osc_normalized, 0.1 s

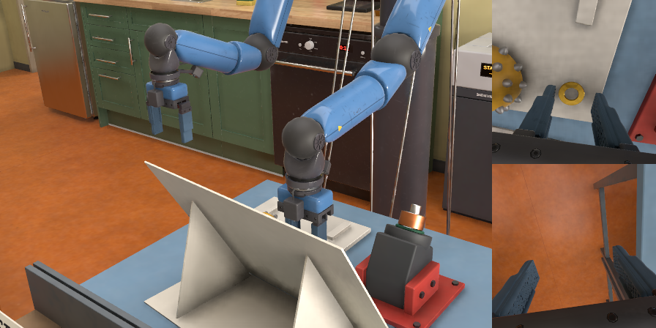R 543 -261 929, 0 0 -100, 0 100 0, 94. L 634 199 819, 0 0 -100, 0 100 0, 47. Camera 1465 814 1449, -68 -62 -40, -65 75 -6

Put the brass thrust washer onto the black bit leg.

[0.000, 0.000, 0.000, 0.000, 0.000, 0.000, -1.00, 0.004, -0.006, -0.008, 0.000, 0.000, 0.000, 0.01]
